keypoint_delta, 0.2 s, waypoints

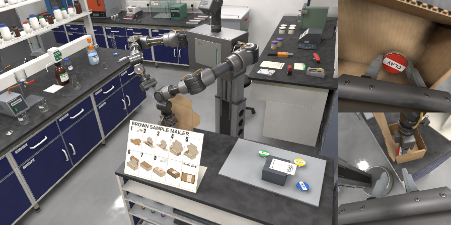R -171 917 1647, 48 71 -52, -73 0 -68, 36. L -81 1084 1488, 14 98 14, -71 0 71, 55. Base. Camera 1995, -5 54 84, 100 9 0

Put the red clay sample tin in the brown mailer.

R500500500 L500503500503500496497500504 B500500500
